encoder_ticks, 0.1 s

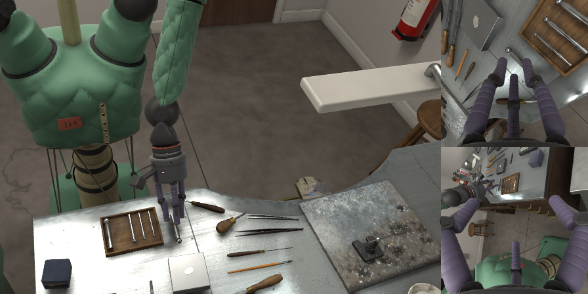R joints 37 -25 30 129 69 48 62, 390 -227 230, 65 58 -49, 50 -81 -29, 102. L joints -2 14 43 94 65 -19 75, 597 159 45, 58 0 -81, -40 -87 -29, 27. Torso joints 280. Camera 1108 7 873, -61 29 -74, 31 95 11
2466,1758,2392,3521,2837,2593,2755,102,2030,2203,2540,3118,2793,1835,2906,27,280

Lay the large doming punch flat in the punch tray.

2467,1757,2391,3522,2836,2594,2755,102,2042,2232,2565,3073,2762,1834,2933,27,280
